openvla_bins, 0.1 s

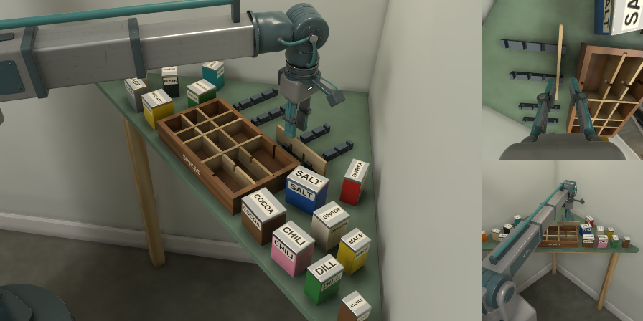R 118 -73 1020, 0 75 66, -73 45 -51, 24. Camera 711, 0 -75 -66

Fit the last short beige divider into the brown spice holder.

130 129 129 127 132 131 64
